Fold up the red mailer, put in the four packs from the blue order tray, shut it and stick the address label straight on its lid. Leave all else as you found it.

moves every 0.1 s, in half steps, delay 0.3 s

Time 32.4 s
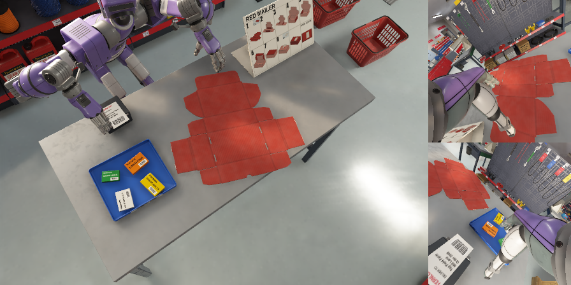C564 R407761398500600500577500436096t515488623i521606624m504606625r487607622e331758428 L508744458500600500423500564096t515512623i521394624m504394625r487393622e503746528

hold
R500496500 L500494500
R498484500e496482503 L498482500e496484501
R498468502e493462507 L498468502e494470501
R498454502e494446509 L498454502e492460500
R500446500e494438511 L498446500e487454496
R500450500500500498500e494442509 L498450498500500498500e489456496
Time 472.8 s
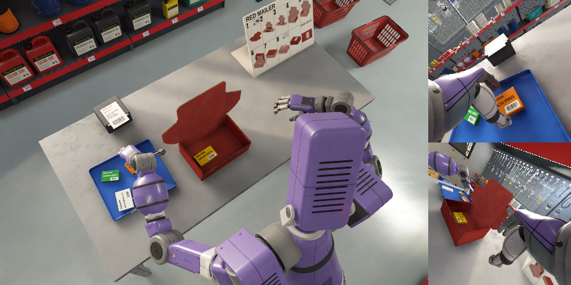C564 R585758407467594511411466529057t515511625i521583625m504583625r487584622e662768357 L438802373498600502573503431073t515497625i521410625m504409625r488408622e479767284

L500512500
L500512500
L500510498
hold
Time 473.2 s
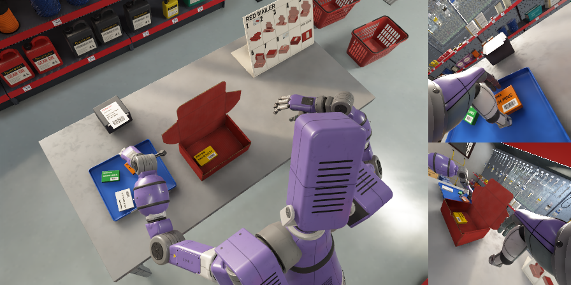C564 R585758407467594511411466529057t515511625i521583625m504583625r487584622e662768357 L438804373497600502573504431073t515497625i521410625m504409625r488408622e480768284

hold
hold
Lt500499500i500501500m500502500r500501500
Lt500493500i500507500m500507500r500507500
Lt500489500i500512500m500512500r500511500
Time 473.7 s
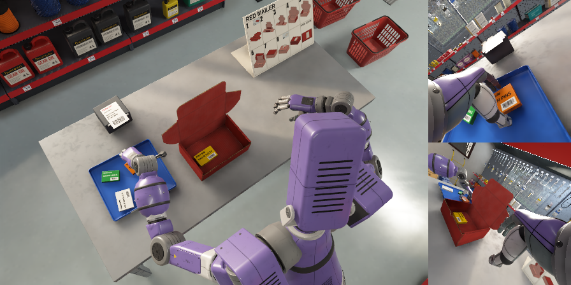C564 R585758407467594511411466529057t515511625i521583625m504583625r487584622e662768357 L438806372497600502573504431073t515497625i521410625m504409625r488408622e480769283

Lt500489500i500512500m500512500r500511500
Lt500490500i500512500m500512500r500512500
Lt500498500i500501500m500500499r500505500
Lt500488499i500503499m500500499r500501500
Lt500478497i500506499m500502499r500501499
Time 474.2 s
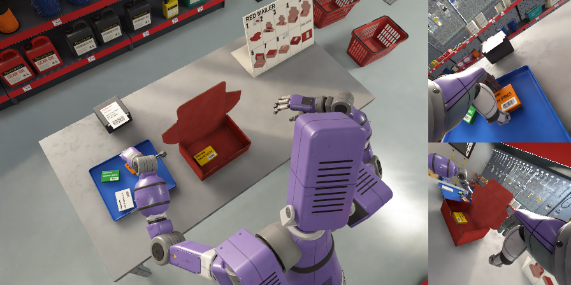C564 R585758407467594511411466529057t515511625i521583625m504583625r487584622e662768357 L438806372497600502573504431055t515490625i521420626m504419626r488418622e480769283

Lt500476497i500510499m500505499
Lt500476496i500513498m500508498
Li500514498
hold
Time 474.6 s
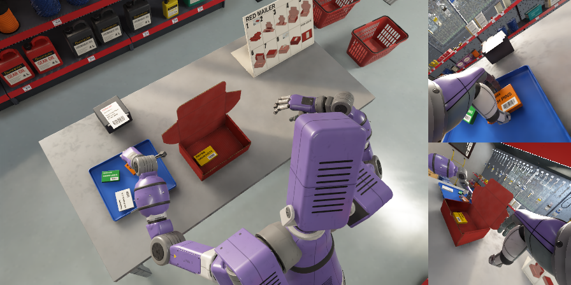C564 R585758407467594511411466529057t515511625i521583625m504583625r487584622e662768357 L438806372497600502573504431054t516489625i521420625m504420625r488420622e480769283

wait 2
L500486500
L500470498
L501450496502500500500
L506440491e482480491
L514438479500502498500
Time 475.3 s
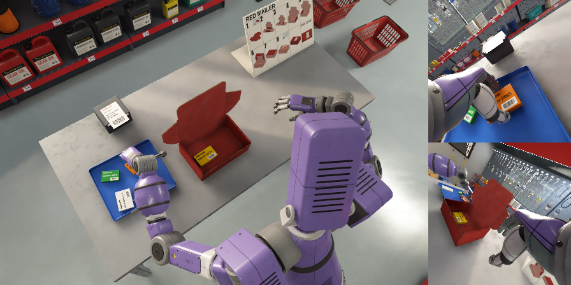C564 R585758408467594511411466529057t515511625i521583625m504583625r487584622e662768357 L438804372497600502573504431053t516488625i521421625m504420625r488420622e480769283

L520446465
L524456456500504500500
L529460453500504500500
L536466454500504498500
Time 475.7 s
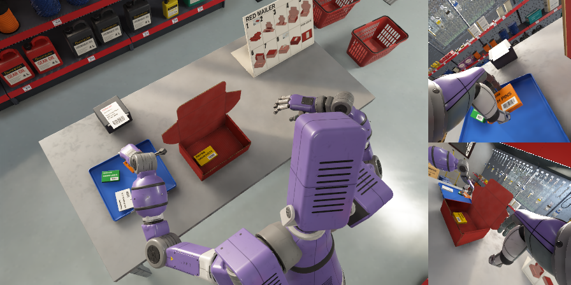C564 R585758408467594511411466529057t515511625i521583625m504583625r487584622e662768357 L440792369498600503572504431053t516488625i521421625m504420625r488420622e477765281

L542472457498504498500t499477496m501508499
L552478465498504498500
L560482474500506500500
L566484481500506500500
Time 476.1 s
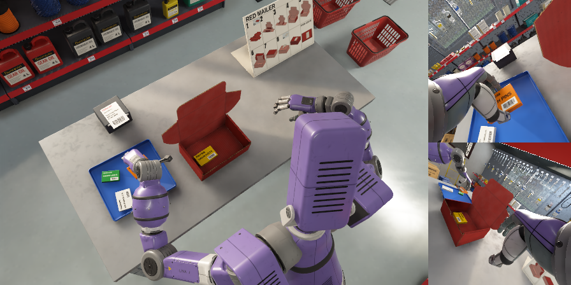C564 R585758407467594511411466529057t515511625i521583625m504583625r487584622e662768357 L447784360497600503570504429053t516488625i521421625m504420625r488420622e475765272

L567484489
L569488500498504498500
L565492511498506498500
L562494522500506498500
